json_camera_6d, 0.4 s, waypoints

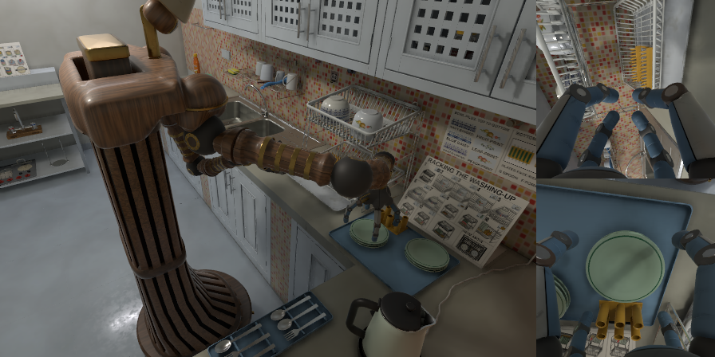R 427 177 1353, 1 84 54, 11 -54 83, 180, tips 0 -100 179, 99 0 179, 0 99 179, -100 0 179. L 96 -97 1495, 79 -3 61, 15 98 -14, 36, tips 0 28 179, 27 0 178, 0 -28 178, -28 0 179. Base. Camera 980, 0 -84 -54
{"right": {"position": [0.427, 0.177, 1.353], "rotation": [-0.994, -0.057, 0.097, 0.112, -0.541, 0.833], "gripper": 0.180, "thumb": [0.000, -0.100, 0.179], "index": [0.099, 0.000, 0.179], "middle": [0.000, 0.099, 0.179], "ring": [-0.100, 0.000, 0.179]}, "left": {"position": [0.096, -0.097, 1.495], "rotation": [0.590, -0.203, -0.781, 0.146, 0.979, -0.145], "gripper": 0.036, "thumb": [0.000, 0.028, 0.179], "index": [0.027, 0.000, 0.178], "middle": [0.000, -0.028, 0.178], "ring": [-0.028, 0.000, 0.179]}, "base": [0.000, 0.000, 0.000]}

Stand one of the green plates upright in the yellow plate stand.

{"right": {"position": [0.431, 0.220, 1.381], "rotation": [-0.994, -0.057, 0.097, 0.112, -0.542, 0.833], "gripper": 0.180, "thumb": [0.000, -0.101, 0.179], "index": [0.100, 0.000, 0.179], "middle": [0.000, 0.100, 0.179], "ring": [-0.100, 0.000, 0.179]}, "left": {"position": [0.097, -0.097, 1.495], "rotation": [0.591, -0.203, -0.781, 0.146, 0.979, -0.144], "gripper": 0.036, "thumb": [0.000, 0.027, 0.178], "index": [0.028, 0.000, 0.178], "middle": [0.000, -0.028, 0.179], "ring": [-0.028, 0.000, 0.179]}, "base": [0.000, 0.000, 0.000]}
